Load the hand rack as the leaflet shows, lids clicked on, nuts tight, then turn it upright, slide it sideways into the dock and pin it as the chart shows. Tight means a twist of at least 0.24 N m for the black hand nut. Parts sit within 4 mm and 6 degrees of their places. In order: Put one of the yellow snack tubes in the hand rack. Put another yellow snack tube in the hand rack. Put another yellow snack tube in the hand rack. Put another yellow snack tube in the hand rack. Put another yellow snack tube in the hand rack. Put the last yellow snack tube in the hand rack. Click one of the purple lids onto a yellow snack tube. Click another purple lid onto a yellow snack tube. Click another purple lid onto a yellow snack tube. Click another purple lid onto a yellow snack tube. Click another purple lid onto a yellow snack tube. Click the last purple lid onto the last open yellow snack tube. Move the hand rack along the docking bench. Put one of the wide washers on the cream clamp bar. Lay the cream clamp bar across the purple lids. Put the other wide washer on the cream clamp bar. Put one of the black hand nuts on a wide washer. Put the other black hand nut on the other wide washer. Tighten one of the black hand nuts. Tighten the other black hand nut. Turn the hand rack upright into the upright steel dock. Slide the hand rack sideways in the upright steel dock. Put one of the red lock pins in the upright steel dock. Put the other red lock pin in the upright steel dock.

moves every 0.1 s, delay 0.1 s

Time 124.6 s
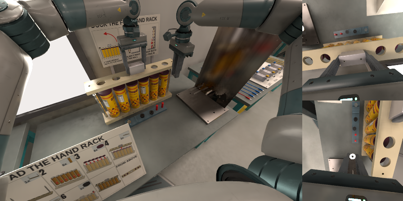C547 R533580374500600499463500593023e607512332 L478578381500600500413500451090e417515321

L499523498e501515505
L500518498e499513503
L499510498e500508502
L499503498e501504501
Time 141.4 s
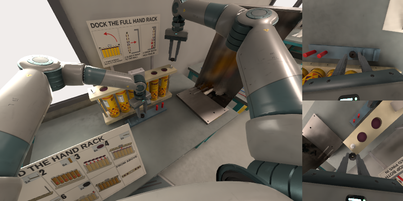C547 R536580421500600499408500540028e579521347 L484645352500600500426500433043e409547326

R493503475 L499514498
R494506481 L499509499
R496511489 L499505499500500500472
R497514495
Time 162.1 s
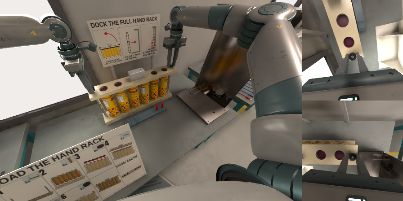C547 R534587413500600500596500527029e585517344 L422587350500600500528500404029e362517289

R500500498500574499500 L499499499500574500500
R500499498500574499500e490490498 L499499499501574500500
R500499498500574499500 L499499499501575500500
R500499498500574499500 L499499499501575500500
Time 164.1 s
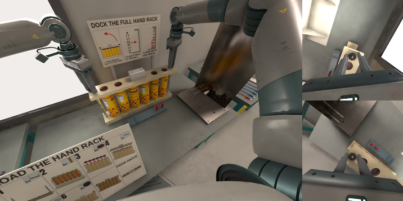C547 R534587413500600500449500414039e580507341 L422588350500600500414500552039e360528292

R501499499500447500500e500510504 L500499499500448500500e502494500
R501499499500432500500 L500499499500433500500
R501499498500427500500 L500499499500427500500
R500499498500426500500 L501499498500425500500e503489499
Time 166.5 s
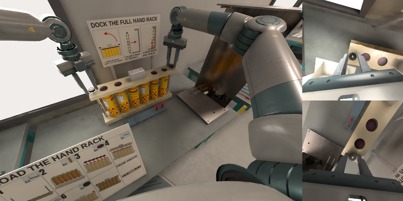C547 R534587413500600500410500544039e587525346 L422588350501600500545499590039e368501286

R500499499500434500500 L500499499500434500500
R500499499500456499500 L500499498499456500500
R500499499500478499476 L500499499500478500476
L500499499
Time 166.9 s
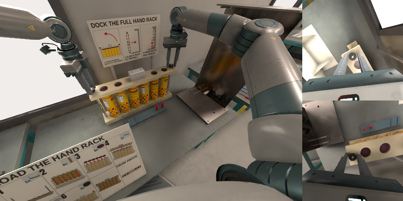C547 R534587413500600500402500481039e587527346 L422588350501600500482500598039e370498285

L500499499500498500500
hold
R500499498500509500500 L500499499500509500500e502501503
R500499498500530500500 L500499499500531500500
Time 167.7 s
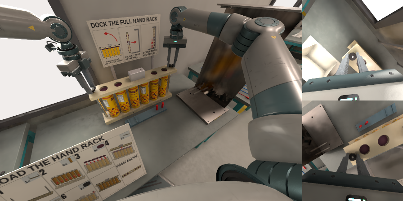C547 R534587413500600500402500521029e587526346 L422588350500600500522500598029e369500286

R500499498501574500500 L500499499501575500500
R500499498501574500500 L500499499501574500500
R500499498501575500500e494493500 L500499498501574500500e494518506
R500499498501575500500 L500499498501574500500
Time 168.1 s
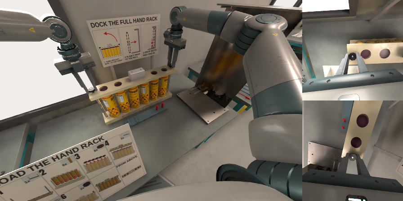C547 R534587413500600500450500586029e587524345 L422588350500600500587500549029e366507287

R500499498501575500500 L500499498501575500500
R500499498501574499500 L500499499500575500500e495517505
R500499498501574499500 L500499499500575500500
R500499498500575499500 L500499499500575499500
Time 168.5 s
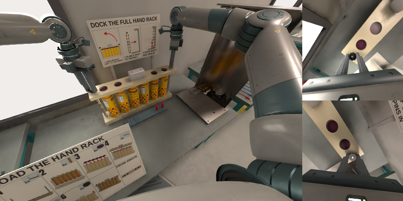C547 R534587413500600500531500595029e586521345 L422588350500600500595500467029e363512288

R500499498500575499500e492492500 L500499499500575499500e498515505
R500499498500575499500 L500499498500575499500
R500499498500574499500 L500499499500575499500
R500499498500574499500 L499499499500575499500
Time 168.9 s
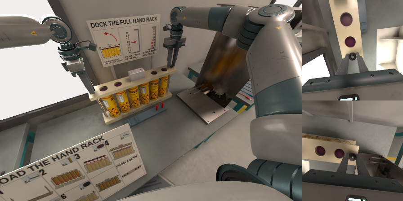C547 R534588413500600500592501539029e585518344 L422588350500600500538500407029e362517289

R500499498500574499500 L499499499500575499500e498514504
R500499498500575499500e489490499 L499499499500574500500
R500499498500575499500 L500499499501574500500
R500499498500575499500 L500499499501574500500
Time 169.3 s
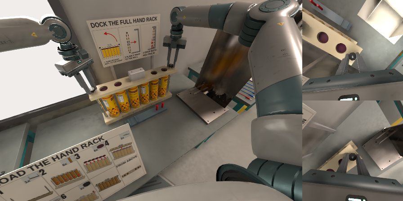C547 R534587413499600500586501448029e584514343 L422588350500600500447500415029e361522291

R500499498500574499500 L500499499501575500500e499512504
R500499498500574499500 L500499499500575500500
R500499498500574499500 L500499499500575500500
R500499498500575500500 L500499499500575499500e499513504
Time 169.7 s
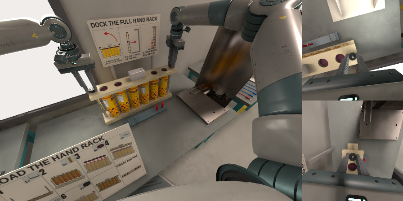C547 R534588413500600500519500402029e582510342 L422588350500600500401500484029e360526292

R500499498500566500500 L500499499500566499500
R500499498500545500500 L500499499500544499500
L500499499500522499500
hold
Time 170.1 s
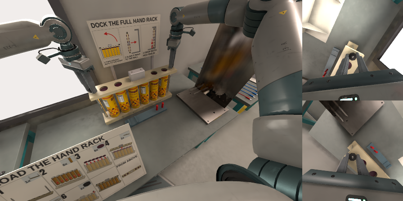C547 R534588413500600500456500410029e581508341 L422588350500600500411500546029e360528292

hold
hold
R500499498500500500515 L500499499500500500514
R500499498500500500510 L500499499500500500510
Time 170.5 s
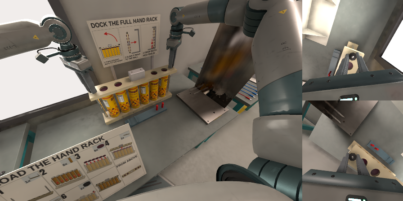C547 R534588413500600500450500413029e581508341 L422588350500600500414500552029e360529292

hold
R500499499
R500499499500498500500 L501499499500499499500
R500499499500481500500 L501499499500481500500
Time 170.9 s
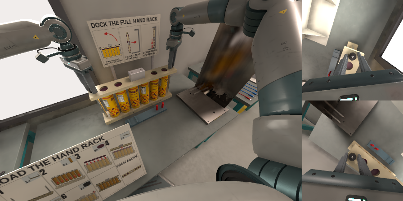C547 R534588413500600500450500413039e581508341 L422588350500600500414500552039e360529292

R500499499500458500500e498508504 L500499499500458500500e502494500
R501499499500439500500 L500499499500438500500
R501499499500429500500 L501499499500429500500
R501499499500426500500 L501499498500426500500e502491499
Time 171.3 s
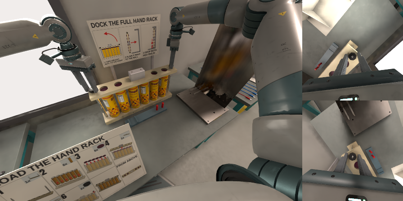C547 R534588413500600500504500400039e582510342 L422588350500600500400500498039e360526292

R501499499500425500500 L501499498500426500500
R500499499500426500500 L500499499500426500500e503487498
R500499498500426500500 L500499499500426500500
R500499498500426500500 L500498499500425500500
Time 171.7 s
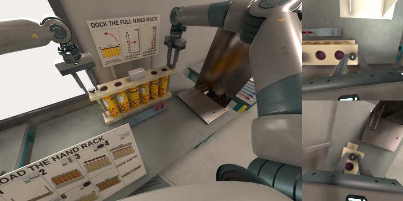C547 R534587413500600500577500437039e584514343 L422588350500600500435500424039e361522291

R501499498500425500500e499512505 L500499498500425500500e503489499
R501499499500425500500 L501499499500425500500
R500499499500425500500 L501499499500425500500
R500499499500425500500 L500499499500425500500e504487499
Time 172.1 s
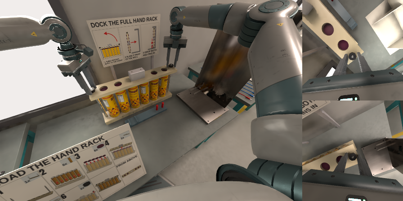C547 R534587413500600500600500506039e585516344 L422588350500600500503500400039e362519290

R500499499500425500500 L500499499500425500500
R500499499500426500500 L500499499500426500500
R500500498500426500500 L500499499500426500500e505486498
R500499498500426500500 L500499499500426500500
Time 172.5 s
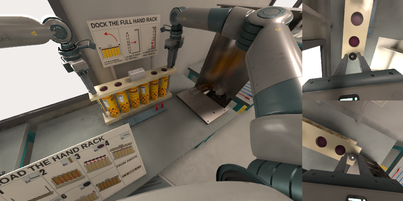C547 R534588413500600500562500578039e586520345 L422588350500600499577499436039e363515289

R501499499500425500500e497507503 L500498499500425500500
R501499498499425500500 L500499498500425500500
R500499499499425500500 L500499499500425500500e508485499
R500499498500425500500 L500499498500425500500
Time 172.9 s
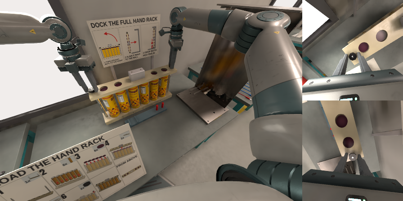C547 R534588413500600500472500596039e587523345 L422588350501600500597499526039e365509288

R500499499500425500500 L500499499500426501500
R501499499500426500500 L501499499500426501500e511482499
R500499499500426500500 L501499499500426500500
R500499499500426500500 L500498499500425500500
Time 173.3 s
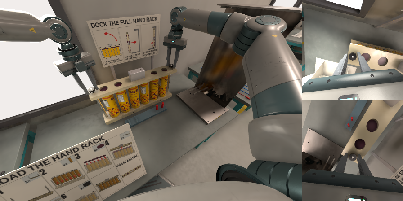C547 R534588413500600500415500552039e587525346 L422588350500600500554500584039e367504287

R500499498500427500500e496506503 L500499498500427500500e513481499
R500499498500444499500 L500499499500444500500
R500499498500467500476 L500499499500467500476
L500499499
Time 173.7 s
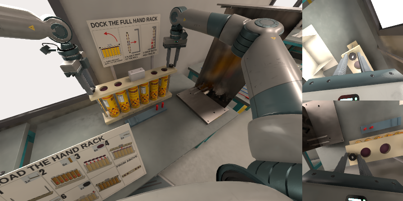C547 R534588413500600500402500480039e587527346 L422588350500600500482500598039e370498285

hold
hold
R500499499500501500500 L500499499500502500500
R500499499500519500500 L500499499500519500500
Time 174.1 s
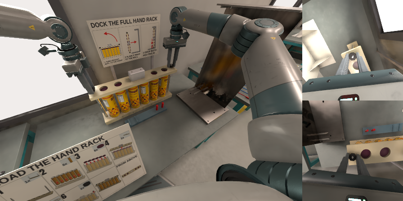C547 R534587413500600500403500474029e587527346 L422588350500600500476500597029e371497285

R500499499500542500500 L500499499500541500500
R500499499500562500500 L500499499500560500500
R500499499500571500500 L500499499500569500500e491520506
R500499499500573500500e495494500 L500499499500572500500
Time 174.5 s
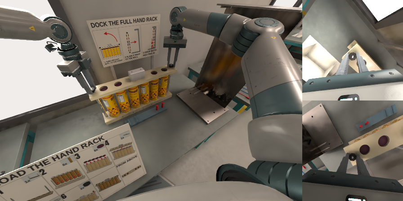C547 R534587413500600500402500519029e587526346 L422588350500600500521500598029e369500286

R500499499501574500500 L500499499500573500500
R500499499501574500500 L500499499500573500500
R500499499501575500500 L500499499500573500500
R500499499500575500500 L500499499501573500500e495518505
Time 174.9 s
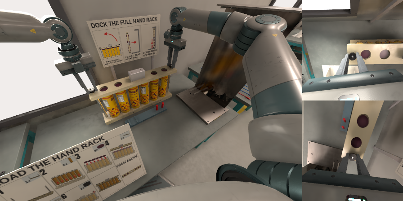C547 R534588413500600500449500586029e587524346 L422588350500600500586500551029e366506287

R501499498500575499500e493493500 L500499499501573500500
R501499498500574499500 L500499499501573500500
R501499498500574499500 L500499499501573500500
R501499498500574499500 L500499499501573500500
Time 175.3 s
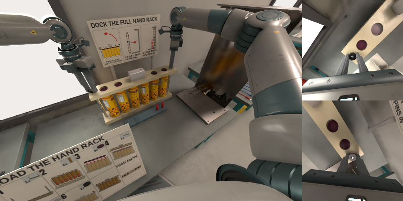C547 R534588413500600500530500595029e586522345 L422588350500600500596500472029e364512288

R500499498500575499500e492492500 L500499499501573500500e497515504
R500499498500575499500 L500499499501573500500
R500499498500575499500 L500499499501573499500
R500499498500574499500 L500499499500573499500e498514504
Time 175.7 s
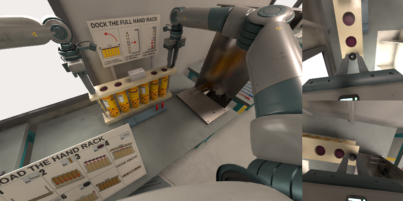C547 R534588413500600500591500541029e586519344 L422588350500600500544500410029e362517289

R500499497500574499500 L500499499500573499500
R500499497500574499500e490491499 L500499499500573499500
R500499497500575499500 L500499499500573499500
R500499497500575499500 L500499499500573499500e498513504
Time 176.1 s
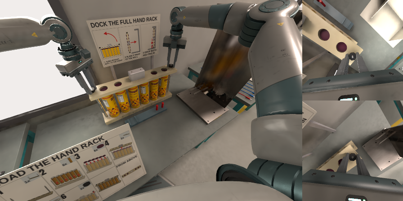C547 R534588413500600500591500459029e585516343 L422588350500600500464500407029e361520290

R500499498500575499500 L500499499500573499500
R499499498500574500500 L500499499500573499500
R499499498500574500500 L500499499500573499500e499511503
R499499498500574500500 L500499499500573499500
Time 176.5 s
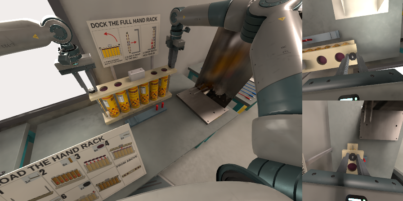C547 R534588413500600500530500405029e583512343 L422588350500600500407500463029e361525291

R499499498500573500500e486490499 L500499499500572499500
R499499498500557500500 L500499499500556499500
R499499498500535500500 L500499499500534499500
hold
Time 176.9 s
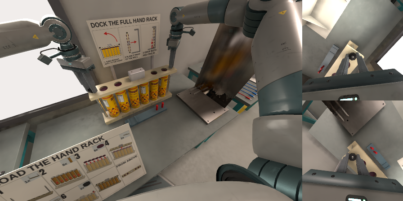C547 R534588413500600500459500409029e581508342 L422588350500600500406500533029e360527292

hold
hold
hold
R500499498500502500514 L500499498500503500515
R500499498500502500513 L500499498500503500513
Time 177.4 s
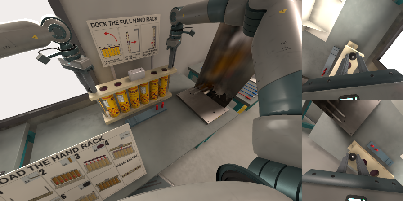C547 R534588413500600500453500412029e580508341 L422588350501600500408500538029e360528292

hold
hold
R501494499 L501494498
R501481500 L501481497
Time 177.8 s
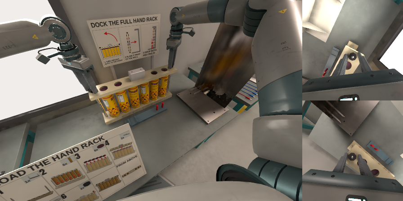C547 R534588413500600500452500412042e580508341 L422588350500600500409501540042e360528292

R501469499500493500500 L500471491498493500500
R500463499500476499500e495499501 L497474479491475499500e501485496
R498466497499457499500e496504503 L495484466485456498500e497489492
R491473494499444498500e494506505 L493493459480443497500e492495486
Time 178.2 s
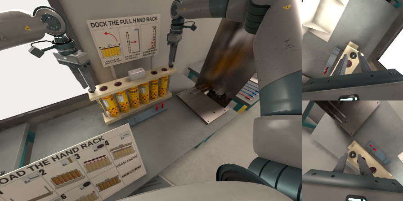C547 R534580413500600500459500409042e580505340 L422581348501600498406502533042e360525291

R485480492500438498500e492504504 L492499458478438497500e485501482
R481486491501435499500e494503503 L491505462477436497500e482506478
R481491490502434499500 L491510468479436495500e476512471
R482495491502434500500 L492514479484437488500e467521458
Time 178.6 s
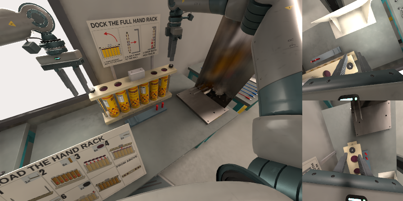C547 R530573411502600501524500403042e579506341 L419581335513597479406505467042e356524285

R481497490503435500500 L493517490490437483500e461528445
R479498490502435500500 L493521499494437479500e458534433
R476498488503435500500 L491524506497437477500
R475499488502435500500 L488527511498437477500
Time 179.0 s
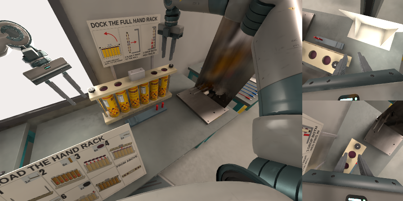C547 R524572408501600504583502445042e580507341 L417586330542589484452507413042e344531268

R474499487503435500500 L487528516499437477500
R473499486502436500500 L488528518499437477500
R472500485502436500540 L492529520499442479500
R470499484502436500540 L499532521500456484500e494517469
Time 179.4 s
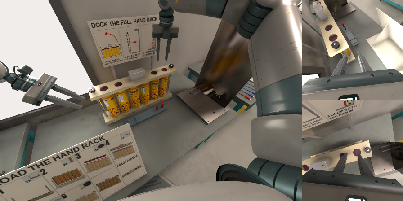C547 R515572405497600506599502515042e580510343 L413596335562575521523508403042e334543244

R469499484502435501540 L507534522500471489504e499510497
R469500485502435501533 L515533522e502505518
R471500485501435502500 L518528519e504503527
R474500485500435502500 L515517512501498500500
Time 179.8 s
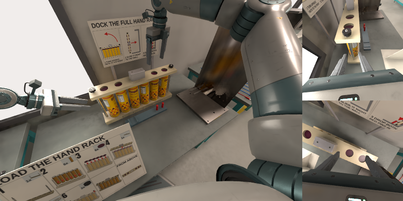C547 R505572400493600505563501577114e577513345 L413607343559566546561500421046e333548239

R477499485499435502500
R479498485498435502500e474512508
R480499485498435502500e471511507
R479499485497434502500 L501499499500500500500
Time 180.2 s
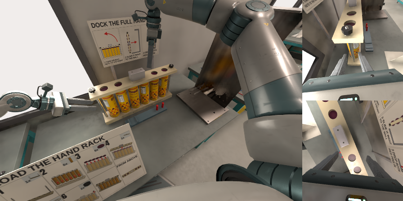C547 R496572396490599497495502600114e571517347 L417611345559566547562500422046e334548243

R480500486497434503500
R479499486498434503500
R480499486498435503500
R480499486498435502500
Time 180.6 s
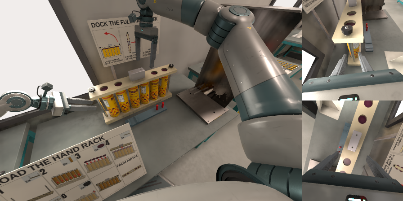C547 R489571391493599487428504569114e561520349 L417611346559566547562500422046e334548243

R479499486498435502500e456497498
R479500486498436502500e458495496
R480499487499439502500e462488493
R484499489499449502500e468491494
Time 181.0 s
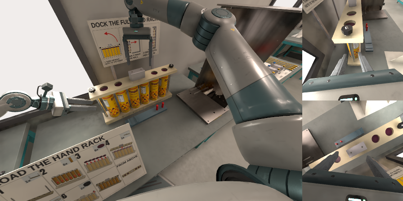C547 R482572387502598483400502503114e549521349 L417611345559566547562500422046e334548243

R489498492499462501500e475493494
R494499495499478501500e484496496
Re491500498
hold
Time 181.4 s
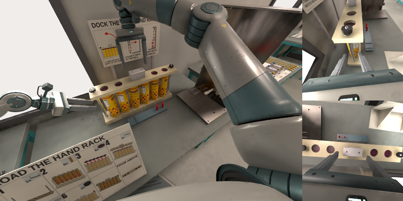C547 R477571385508598484411500455114e541518348 L417611346559566547562500422046e334548243

hold
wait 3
R503499499
R504500499 L503498500
hold
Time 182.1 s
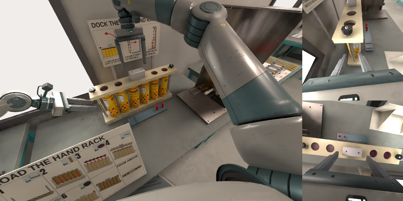C547 R477571385508598484412500453114e541518347 L417611346559566547562500422046e334548243

R503500499
hold
R502499499 L501499499
hold
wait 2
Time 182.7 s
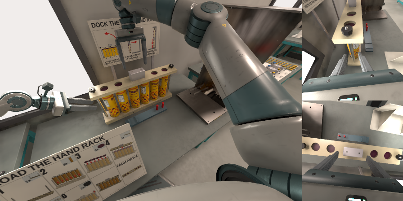C547 R477572385508598484412500453114e542518347 L417611346559566547562500422046e334548243

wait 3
R502508495501499500500 L505505503500499500500
R504518492501498500500 L509511507500497500500
R505529491501498500500 L513516511
R506533492 L516518513
